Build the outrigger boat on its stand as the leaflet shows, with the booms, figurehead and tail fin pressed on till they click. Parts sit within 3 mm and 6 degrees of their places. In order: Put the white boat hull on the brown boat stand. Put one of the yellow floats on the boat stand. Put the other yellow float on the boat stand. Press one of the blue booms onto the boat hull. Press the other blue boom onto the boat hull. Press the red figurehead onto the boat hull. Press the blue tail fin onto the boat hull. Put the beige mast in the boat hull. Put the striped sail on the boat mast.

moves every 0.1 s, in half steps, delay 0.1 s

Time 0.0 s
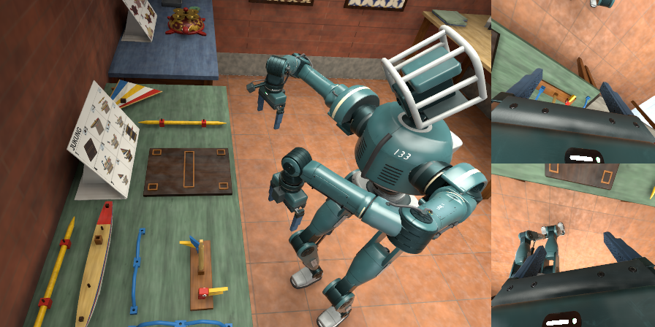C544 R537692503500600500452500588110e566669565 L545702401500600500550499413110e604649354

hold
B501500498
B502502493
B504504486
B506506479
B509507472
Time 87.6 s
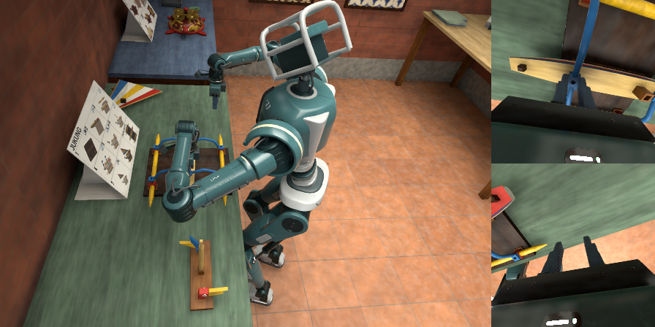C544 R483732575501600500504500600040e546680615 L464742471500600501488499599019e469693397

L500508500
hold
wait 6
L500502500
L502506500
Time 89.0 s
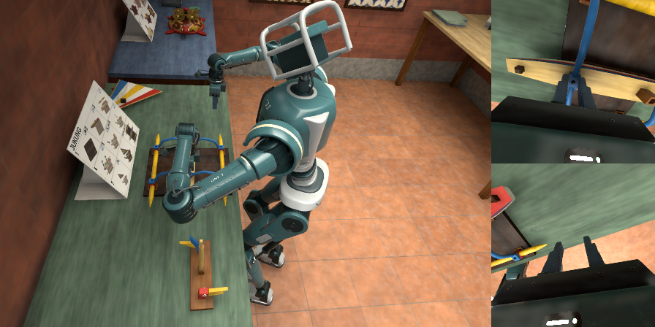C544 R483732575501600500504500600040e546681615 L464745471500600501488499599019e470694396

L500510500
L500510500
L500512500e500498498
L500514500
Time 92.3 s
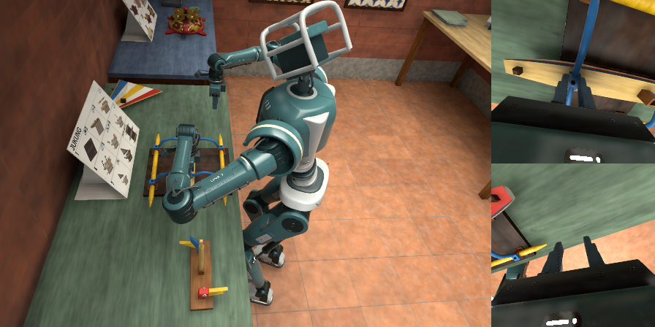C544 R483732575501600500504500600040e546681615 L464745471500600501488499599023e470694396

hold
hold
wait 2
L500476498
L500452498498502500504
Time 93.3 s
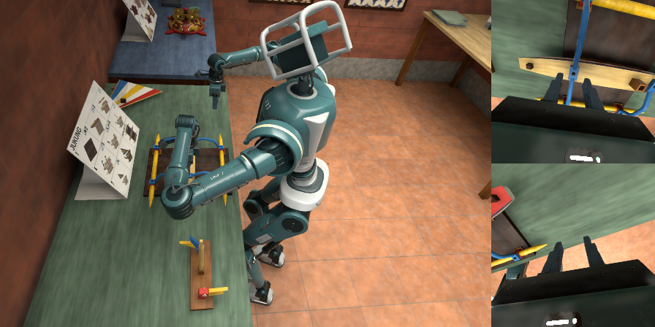C544 R483733575501600500504500600040e546681615 L463732468500600501500499600035e469688394

L472476436500538498500
L465480424500538500500
L463482416500538500500
L467486411500538500500
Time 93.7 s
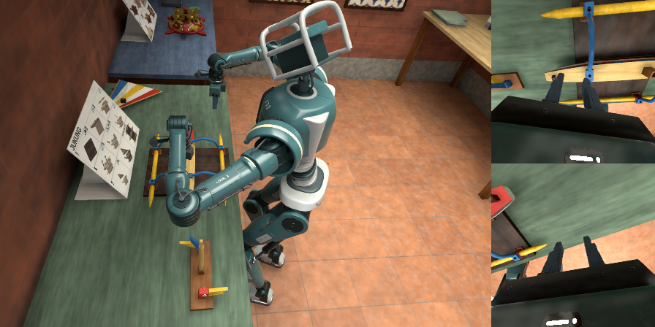C544 R483732575501600500504500600040e546681615 L456727453501600501527499596035e477683382

L470490410500538500505
L474492416498538500500
L478492425498538500500
L484494436500538500500
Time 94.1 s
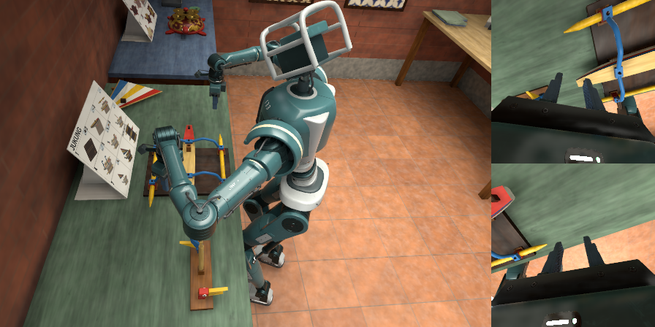C544 R483732575501600500504500600040e546681615 L451725438501600500550499587040e489678372

L489496441500538500500
L490496443500538500500
L490496443500538500500
L490498443500538500503
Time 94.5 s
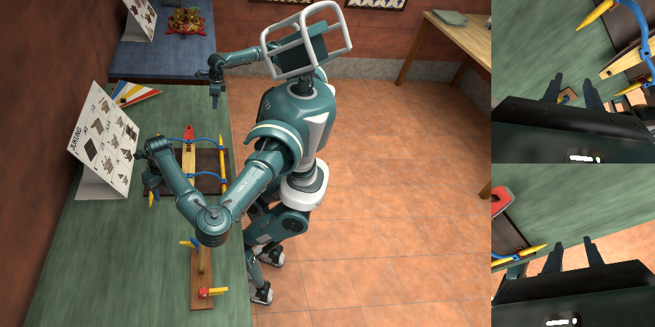C544 R483733575501600500504500600040e546681615 L448724424501600500574499568040e497675366

L492498444500538500500
L492496444500538500497
L493496446500538500500
L493496448500538500500
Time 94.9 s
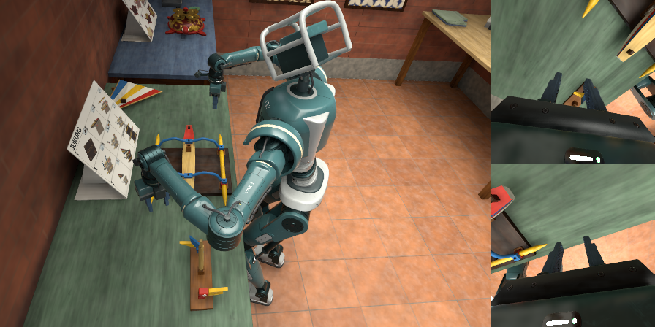C544 R483733575501600500504500600040e546681615 L447723414501600500588499548038e504672363

L493496450500538500500
L495496448500538500500
L495498450498538500500
L497498449498538500500
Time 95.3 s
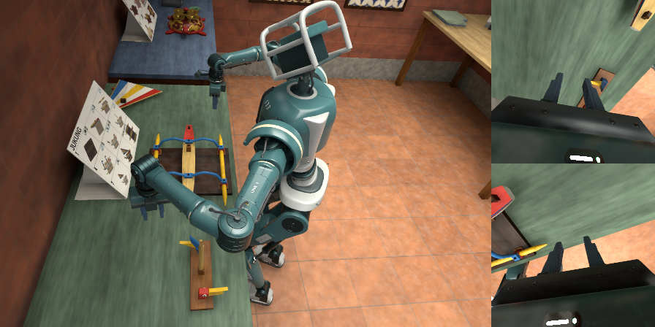C544 R483733575501600500504500600040e546681615 L446723403501600500598499522038e509670361

L498498451500538500500
L500498451500538500500
L500500453500538500500
L501500455500538500500
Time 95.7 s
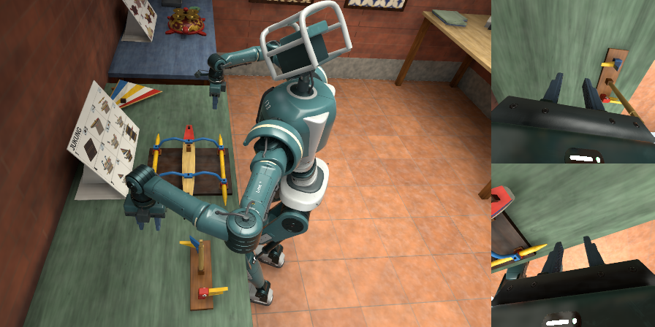C544 R483732575501600500504500600040e546681615 L445722393501600500600499494038e514667360

L502502454500538500500e521498493
L506502454500538500504
L508502451500538500500
L512504450500538500500
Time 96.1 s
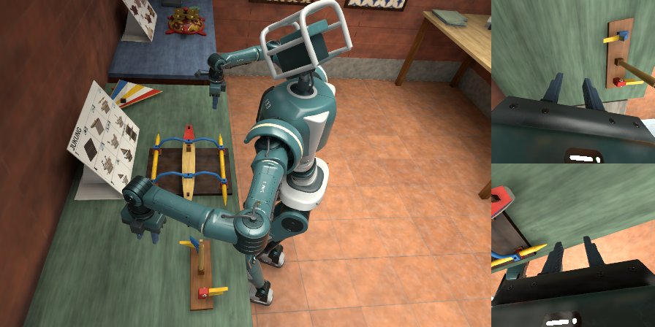C544 R483732575501600500504500600040e546680615 L447723382501600500593499464042e518666359

L514504450500538500497
L517506447500538500500
L520508449500538500500
L522508450500538500500
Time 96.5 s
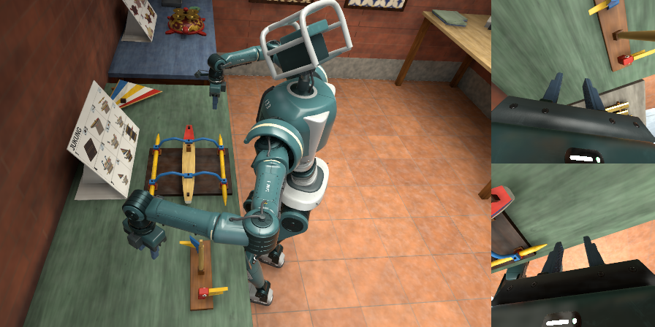C544 R483733575501600500504500600040e546680615 L450724372501600500582499443039e524664358

L525510454500538500500
L526512458500538500500
L527512462498538500500
L528512467498538500500
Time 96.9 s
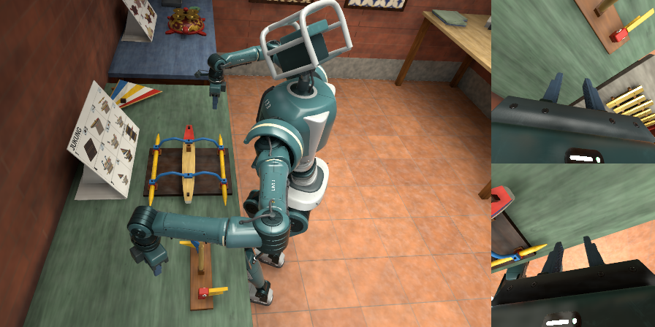C544 R483732575501600500504500600040e546680615 L455726363501600500563499422039e530662358

L529514475500538500500
L533516483500538500500e529500500
L545520492500538500500
L558522502500536500500
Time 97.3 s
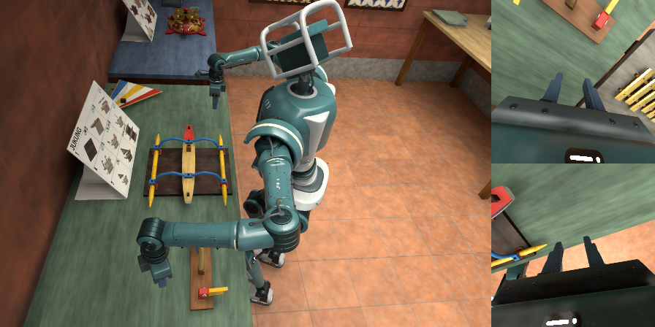C544 R483732575501600500504500600040e546680615 L462729358500600499539499408039e537661358

L579528507500530500500
L592534511500524500500
L593544513500518498500e573488517
L583550515500514498500
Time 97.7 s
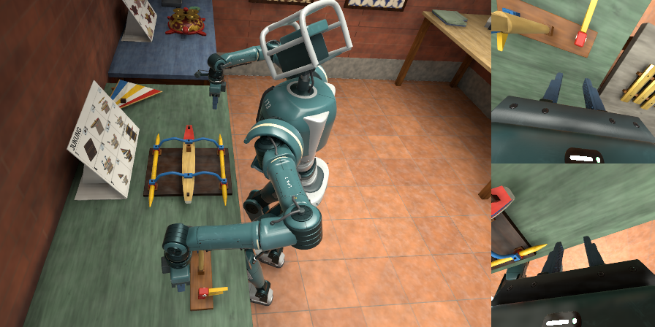C544 R483733575501600500504500600040e546680615 L481737360500600499518499402039e552658361

L560550514502508500500
L539540508502504500500
L519524502
L506508501
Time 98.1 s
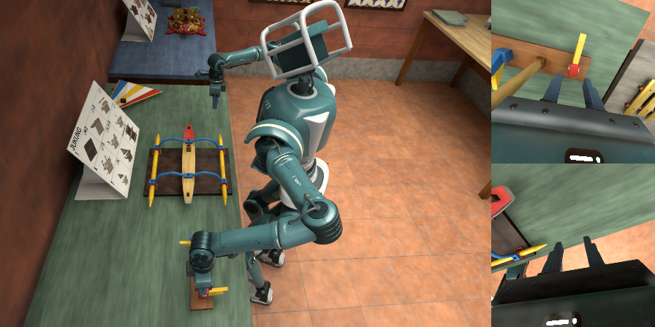C544 R483732575501600500504500600040e546680615 L490745362500600499514499401039e557657363

hold
hold
hold
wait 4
L498512500
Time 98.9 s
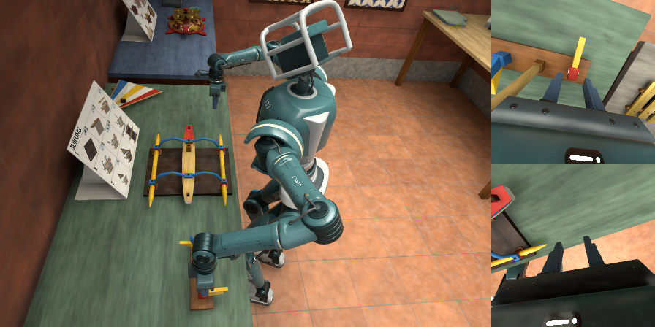C544 R483733575501600500504500600040e546680615 L491746362501600499514499401039e557657362

L494526499500500500497
L494540499500500500507e484516491
L496548501
L498542500
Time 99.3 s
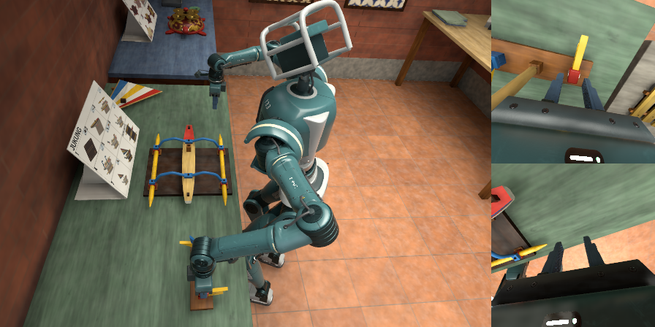C544 R483732575501600500504500600040e546680615 L490753362501600500514499401036e553660361

L498530500
L500514500
L500504500498500502503
hold
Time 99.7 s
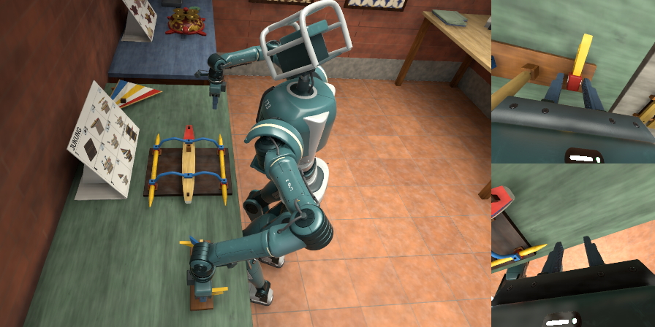C544 R483733575501600500504500600040e546680615 L490757362500600499514499401039e552661360

L500500500500500500496
hold
L500500500500500500463
hold
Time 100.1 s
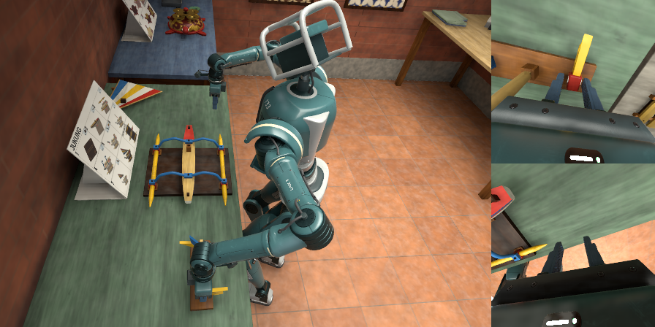C544 R483733575501600500504500600040e546680615 L489757362500600499514499401027e552660360

hold
hold
hold
hold
L500476500502500500500
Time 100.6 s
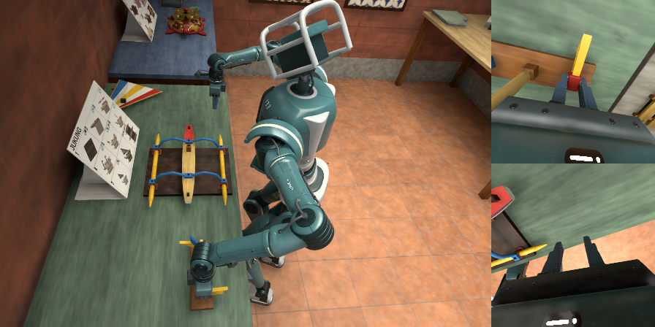C544 R483733575501600500504500600040e546680615 L490757362500600499514499401021e552660360

L498450500e522492508
L487426497
L470416494500498500500
L445424491500492498500
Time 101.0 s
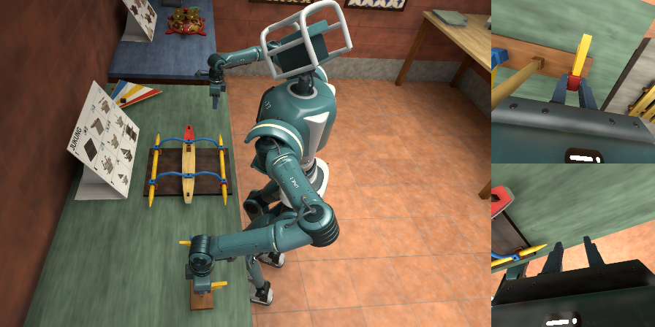C544 R483732575501600500504500600040e546680615 L487743361500600500514500401021e555658362

L422442490500488498500e446512485
L405458488500486500500
L403466488500484502500
L415468496500478500500
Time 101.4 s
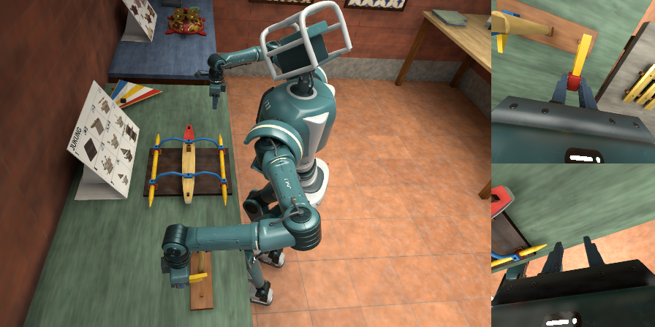C544 R483732575501600500504500600040e546681615 L469733359500600500524500403021e541661359

L428472507500470500500
L438474526500464500500
L444476543500464500500
L448480560498464500500
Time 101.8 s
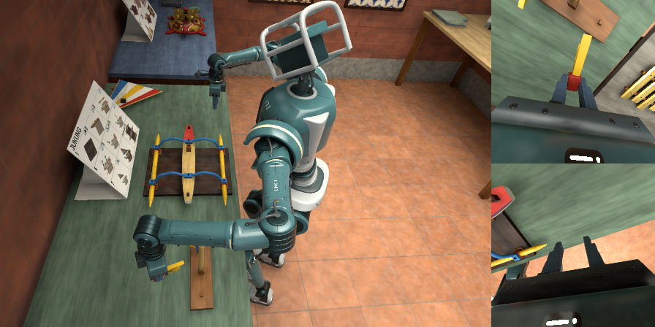C544 R483732575501600500504500600040e546681615 L455727364501600500546500411021e529663358

L452482574500462500500
L460486580500462500500
L469490582500464500500
L480494586500464500500
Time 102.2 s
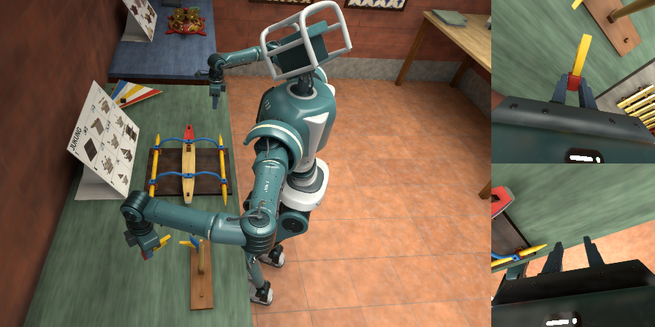C544 R483733575501600500504500600040e546681615 L446724380501600500568499427021e518666359

L489496590500462500500
L494498597500464500500
L498500603500464500500
L498500607500466500500
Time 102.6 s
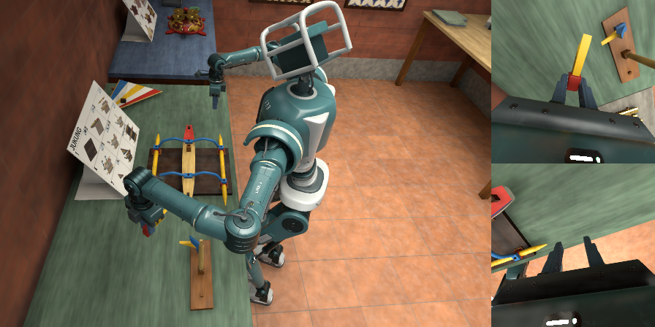C544 R483733575501600500504500600040e546681615 L444724403501600499587499450021e509670361

L500500606502468502500
L502500606502468502500
L502502604500468500500e435520530
L502502604500468500500
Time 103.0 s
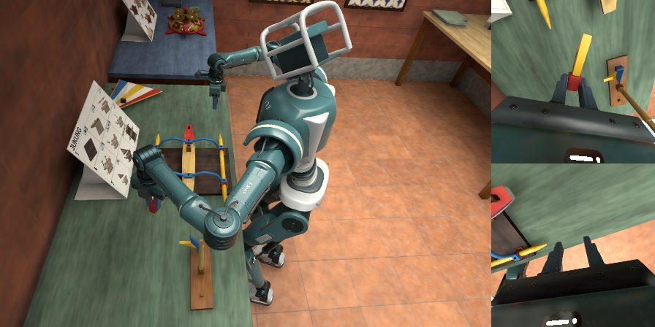C544 R483732575501600500504500600040e546680615 L444724423500600500595500468021e496675367

L504502605500470500500
L506502605502474500500
L504500605502478500500e431520560
L506500603500484500500
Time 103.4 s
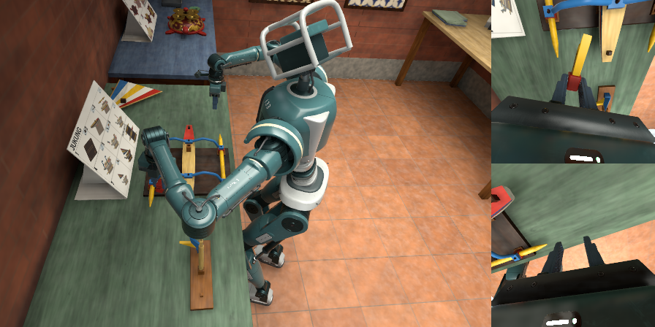C544 R483733575501600500504500600040e546680615 L445724445501600500599499487021e481680378

L508498603500488500500
L512500602502488500500
L512500604502488500500
L514502603500490500500e449508587
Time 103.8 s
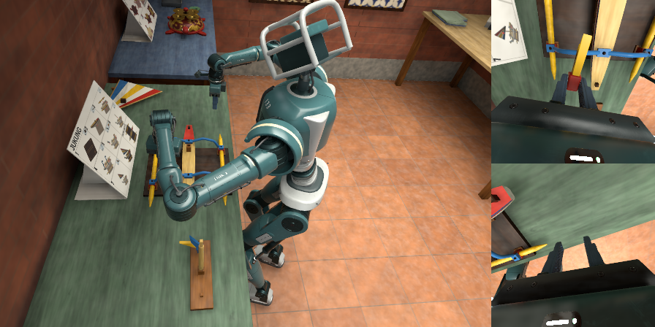C544 R483732575501600500504500600040e546680615 L447724466501600501600499496021e468684395

L514502603500490500500
L516504603500490502500
L516504603502488500500
L516504603502488500500
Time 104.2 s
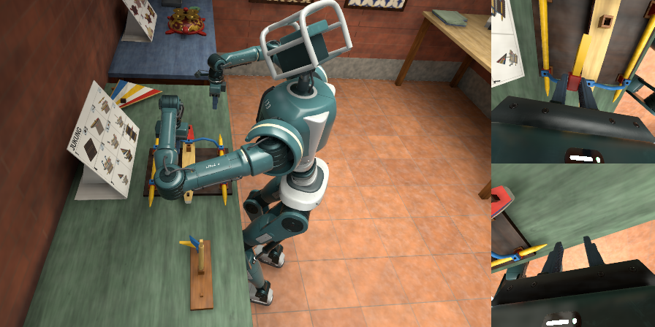C544 R483732575501600500504500600040e546680615 L451725491501600500600499505021e460685414

L514506601500490500500e479482592
L514508601500490502500
L512506602502490502500
L512506602
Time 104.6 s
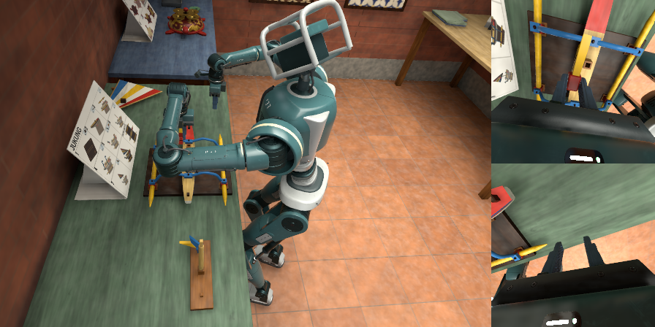C544 R483732575501600500504500600040e546680615 L453726510501600500599499511021e457683435

L508506603
L510508602
L512512602500500500500
L509520600
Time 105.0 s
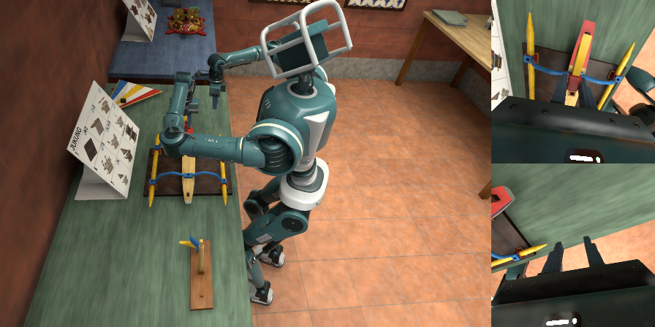C544 R483732575501600500504500600040e546680615 L456728534501600500599499512021e459682456

L506528593
L501536563
L500538531502500502500
L498528509
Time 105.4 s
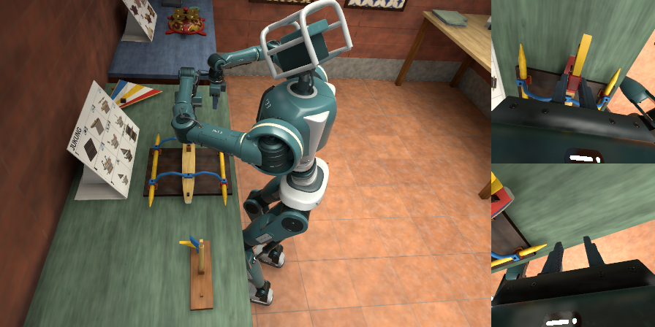C544 R483733575501600500504500600040e546680615 L457735545501600500599499513021e465684470

hold
hold
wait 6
L498502502
L499504504502500502500
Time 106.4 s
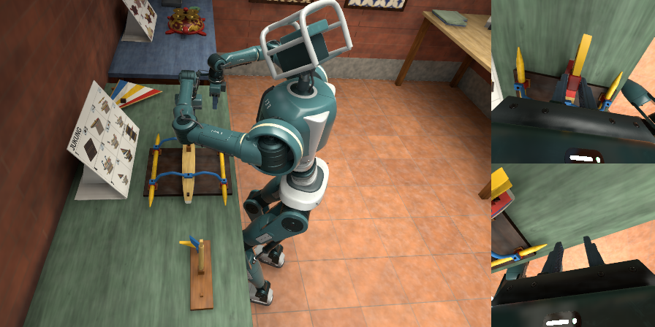C544 R483733575501600500504500600040e546680615 L456736545501600501599499512021e465684470

L499506504
L497506503504500501500
hold
hold
